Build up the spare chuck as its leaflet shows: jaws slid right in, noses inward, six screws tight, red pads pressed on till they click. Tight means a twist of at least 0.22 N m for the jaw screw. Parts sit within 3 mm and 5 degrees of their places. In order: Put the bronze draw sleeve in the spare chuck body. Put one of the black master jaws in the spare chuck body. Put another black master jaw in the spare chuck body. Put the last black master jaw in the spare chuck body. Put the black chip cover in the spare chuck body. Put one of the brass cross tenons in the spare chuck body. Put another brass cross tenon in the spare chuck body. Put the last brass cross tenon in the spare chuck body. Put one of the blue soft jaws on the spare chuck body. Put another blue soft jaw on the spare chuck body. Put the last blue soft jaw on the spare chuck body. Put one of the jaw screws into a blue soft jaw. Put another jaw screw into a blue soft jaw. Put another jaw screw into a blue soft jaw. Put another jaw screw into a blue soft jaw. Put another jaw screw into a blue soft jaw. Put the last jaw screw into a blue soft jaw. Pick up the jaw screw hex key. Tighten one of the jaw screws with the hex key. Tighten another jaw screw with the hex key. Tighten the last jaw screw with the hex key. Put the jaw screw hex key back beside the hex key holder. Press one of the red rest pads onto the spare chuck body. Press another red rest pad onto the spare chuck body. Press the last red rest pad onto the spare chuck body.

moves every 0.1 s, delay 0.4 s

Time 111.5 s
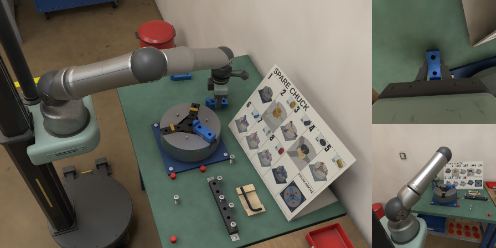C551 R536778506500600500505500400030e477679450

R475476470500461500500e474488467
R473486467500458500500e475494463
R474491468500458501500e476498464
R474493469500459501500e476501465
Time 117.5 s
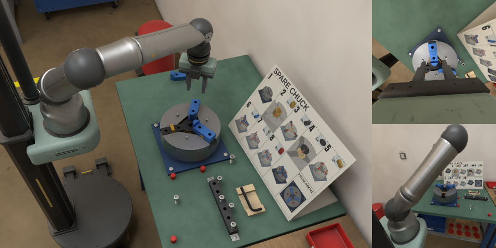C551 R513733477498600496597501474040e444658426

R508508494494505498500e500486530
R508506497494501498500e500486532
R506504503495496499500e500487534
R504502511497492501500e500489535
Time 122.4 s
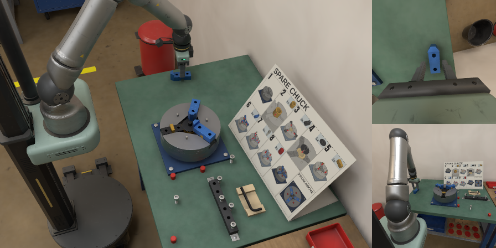C551 R500776545500600500486500599043e450654505

R501513501e504506508
R501515501
R500513501
R500508500
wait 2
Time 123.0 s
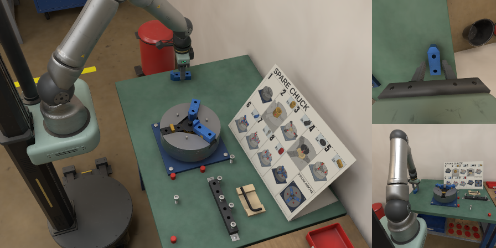C551 R500779545500600500486500599043e451655506

R500500500500500499460
R500500500500500499460
R500500500500500500462
hold
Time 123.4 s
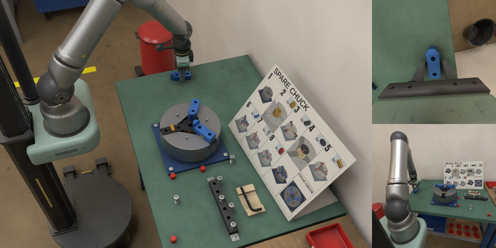C551 R500782545500600500486500599043e453657508

hold
hold
R500491499500501500500
R500482496500503500500
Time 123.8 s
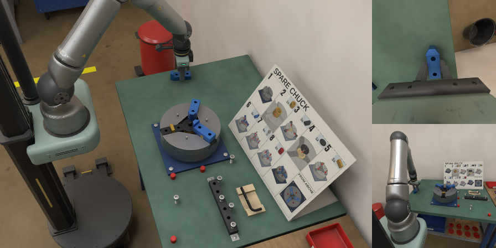C551 R500782545500600500486500599030e452657508

R499474486500513500500
R498472475500525500500
R497473464500534500500
R497477457500540501500
R497479455500543501500
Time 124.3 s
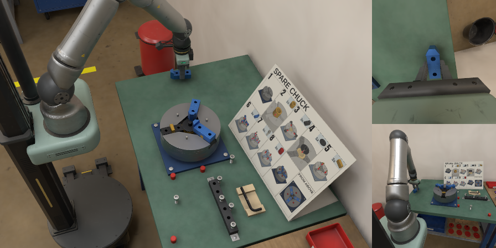C551 R500777544501600500491500600030e449653505

R497479455500544500500
R497479455500544500500
R497479454500543500500
R497479454499543500500
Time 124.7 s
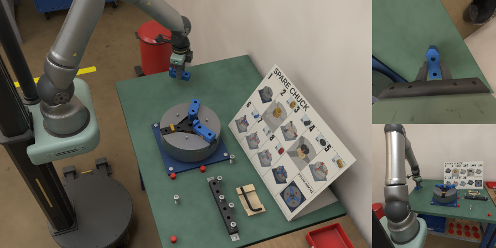C551 R499766527500600500544500590030e439644496

R497479455499544501500
R497479455500544501500
R497479455500543500500
R497479455500543500500
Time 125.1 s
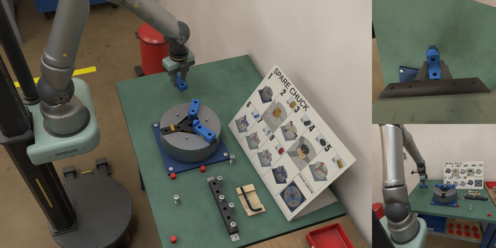C551 R497757507501600500590499543030e430638488

R497480455500544500500
R497480454500544500500
R497481455500543501500
R497490457500542501500
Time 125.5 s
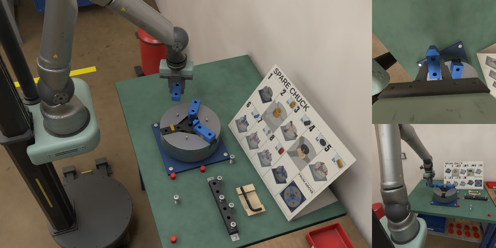C551 R496748487501600500597500477030e422635481

R498503461499538500500
R498520472499527500500e515504506
R499532484500515500500
R500529494500506500500
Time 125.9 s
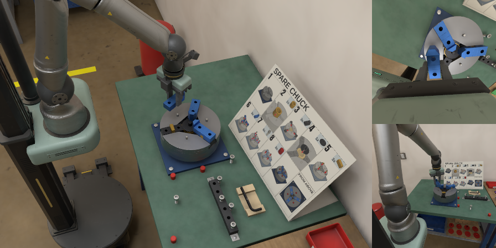C551 R494740468500600501562500422030e418634476

R500518498
R499509500
hold
hold
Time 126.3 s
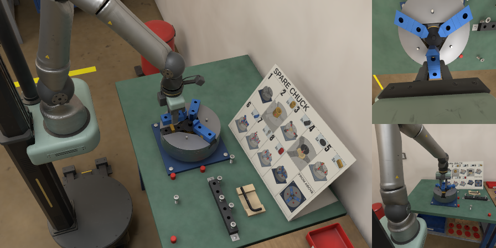C551 R493748457500600500532500405030e424635478

hold
hold
hold
hold
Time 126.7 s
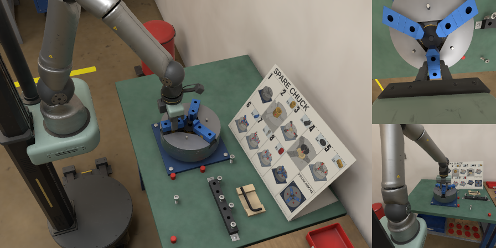C551 R493753457500600500531500405030e427636479

R501500500
R501502500
R501504501
R500505500
R500505500
R500505500
R500504500
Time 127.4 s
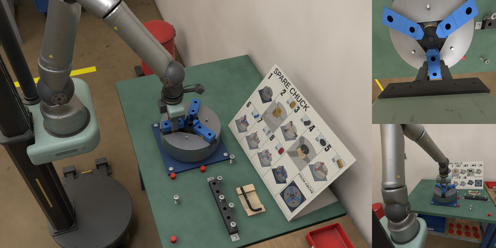C551 R494754457500600500531500405030e428637480

R500504500
R500503500
R500502500499500500500
hold
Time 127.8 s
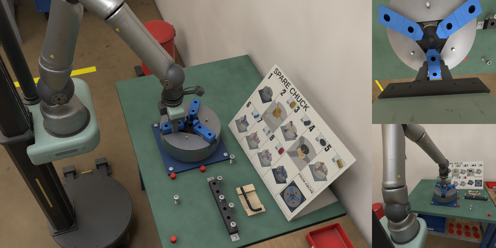C551 R494756457500600500531500405030e430637480

hold
hold
hold
hold
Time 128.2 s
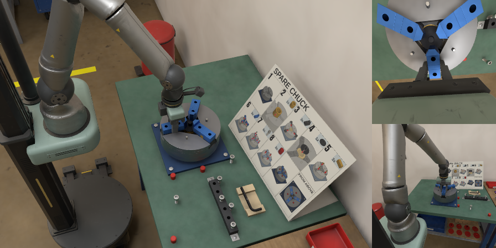C551 R494756457500600500531500405030e430637480

R500501500
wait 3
R500502500
hold
hold
R500498500
R500494500
R500492500
R500492500
hold
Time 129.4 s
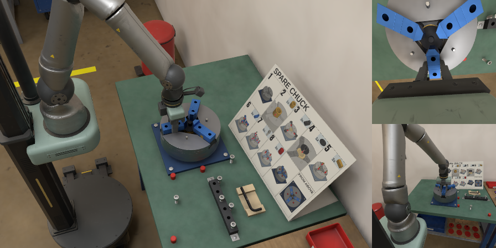C551 R494756457500600500531500405030e430637480

hold
hold
hold
hold
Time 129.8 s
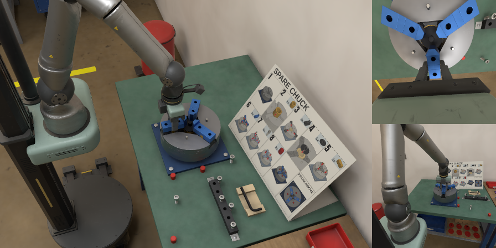C551 R494753457500600500531499405030e428637480

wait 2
R500500500
R500503500
R499505500
R499505500
R500505500
R500505501
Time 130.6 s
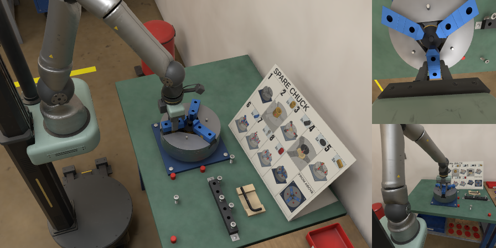C551 R493754457500600500531500405030e428637480

R500504501
hold
hold
hold
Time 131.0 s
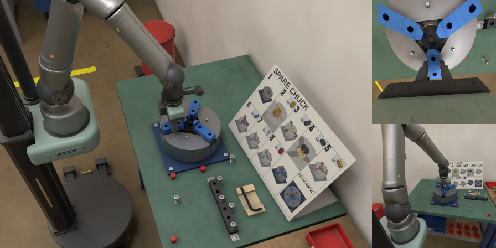C551 R493756457500600499531499405030e430637480

hold
R500500499
hold
hold
hold
